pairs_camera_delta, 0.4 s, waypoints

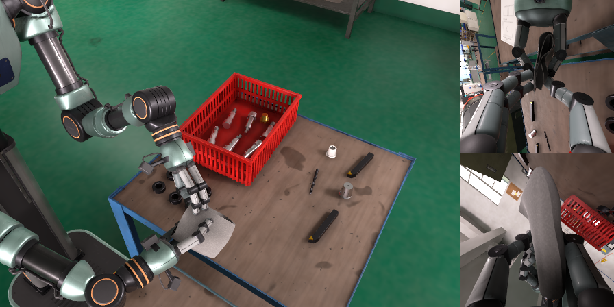R -58 151 813, 74 -49 46, -53 1 85, 2, tips 0 -11 147, 12 9 148, -12 8 148. L -72 112 809, 38 92 5, -46 14 88, 15, tips 0 19 146, 12 -15 147, -12 -13 147. Camera 1788, 0 -69 -72

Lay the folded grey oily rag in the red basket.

R: position x=+0 y=+0 z=+0 grip=-2 thumb thumb_x=+0 thumb_y=+17 thumb_z=-8 index index_x=+0 index_y=-16 index_z=-7 middle middle_x=+0 middle_y=-14 middle_z=-6 | L: position x=+0 y=+0 z=+0 grip=-15 thumb thumb_x=+0 thumb_y=-9 thumb_z=+0 index index_x=+0 index_y=+8 index_z=+0 middle middle_x=+0 middle_y=+9 middle_z=-1
